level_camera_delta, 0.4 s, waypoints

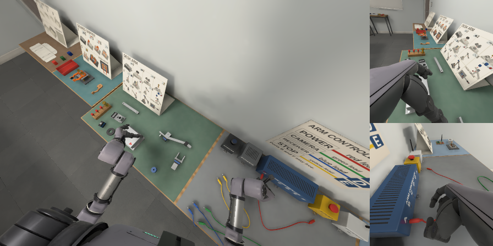R 440 773 -27, 36 81 46, 55 21 -81, 11, tips 15 28 108, 23 65 110, 5 43 74, -11 40 66, -27 38 59. L -293 662 247, 43 79 43, 82 -15 -55, 96, tips 15 12 123, 26 -105 124, 5 -106 125, -16 -106 122, -40 -102 103. Base. Head 17 66. Camera 1655, 0 91 41, 100 0 0

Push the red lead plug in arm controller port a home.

R522538535468495521501t499500500i500500500m500500500r500500500l500501499 L500500500t500500500 B500500500
